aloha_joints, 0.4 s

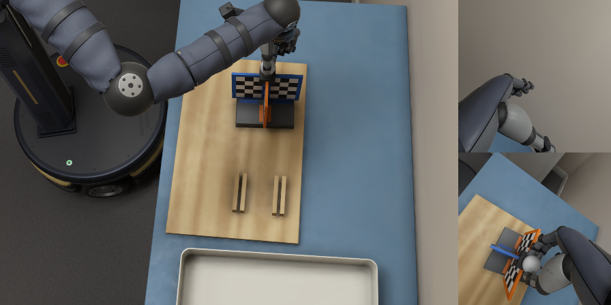R joints 55 51 -59 83 77 -82 -45, 531 -335 192, -14 -40 -91, 29 86 -42, 24, tips 15 27 124, 24 65 125, 7 66 125, -9 40 61, -21 39 55. L joints 1 15 -13 116 32 -19 80, 553 89 355, 46 -88 11, -89 -46 2, 96, tips 15 12 123, 21 -106 124, 4 -106 125, -13 -107 122, -28 -104 102. Torso joints 841. Camera 369 -984 1375, 4 36 -93, 99 -15 -2
[0.009, 0.257, -0.233, 2.029, 0.555, -0.335, 1.395, 1.00, 0.015, 0.012, 0.123, 0.021, -0.106, 0.124, 0.004, -0.106, 0.125, -0.013, -0.107, 0.122, -0.028, -0.104, 0.102, 0.954, 0.892, -1.024, 1.453, 1.346, -1.423, -0.793, 0.25, 0.015, 0.027, 0.124, 0.024, 0.065, 0.125, 0.007, 0.066, 0.125, -0.009, 0.040, 0.061, -0.021, 0.039, 0.055, 0.841]

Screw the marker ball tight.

[0.009, 0.257, -0.233, 2.030, 0.555, -0.335, 1.395, 1.00, 0.015, 0.012, 0.123, 0.021, -0.106, 0.124, 0.004, -0.106, 0.125, -0.013, -0.107, 0.122, -0.028, -0.104, 0.102, 0.907, 0.932, -0.988, 1.522, 1.164, -1.366, 0.139, 0.10, 0.018, 0.056, 0.113, 0.022, 0.050, 0.120, 0.006, 0.051, 0.118, -0.009, 0.041, 0.058, -0.021, 0.040, 0.052, 0.841]
